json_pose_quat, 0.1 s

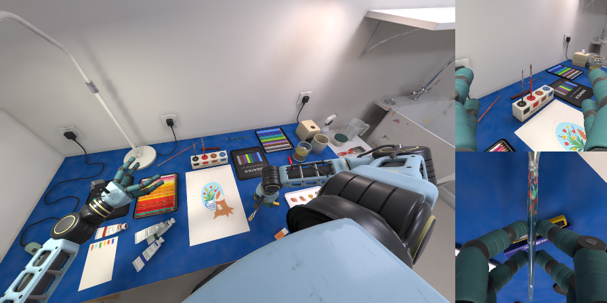R 262 -347 62, 4 -14 -99, 96 26 0, 5, tips 19 -10 131, 19 12 131, -19 11 131, -19 -10 131. L 521 24 275, 38 -93 0, -93 -38 0, 112, tips 19 66 131, 19 -66 131, -19 -66 131, -19 66 131. Base. Head -34 49. Camera 117 -45 720, 54 -37 -75, -56 -83 0
{"right": {"position": [0.262, -0.347, 0.062], "rotation": [0.059, 0.605, 0.793, -0.045], "gripper": 0.005, "thumb": [0.019, -0.010, 0.131], "index": [0.019, 0.012, 0.131], "middle": [-0.019, 0.011, 0.131], "ring": [-0.019, -0.010, 0.131]}, "left": {"position": [0.521, 0.024, 0.275], "rotation": [0.394, 0.587, -0.396, 0.586], "gripper": 0.112, "thumb": [0.019, 0.066, 0.131], "index": [0.019, -0.066, 0.131], "middle": [-0.019, -0.066, 0.131], "ring": [-0.019, 0.066, 0.131]}, "base": [0.000, 0.000, 0.000], "head": [-0.599, 0.852]}

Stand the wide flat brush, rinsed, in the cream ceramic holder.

{"right": {"position": [0.269, -0.372, 0.081], "rotation": [0.080, 0.574, 0.813, -0.055], "gripper": 0.000, "thumb": [0.019, -0.005, 0.130], "index": [0.019, 0.005, 0.129], "middle": [-0.019, 0.005, 0.129], "ring": [-0.019, -0.006, 0.129]}}
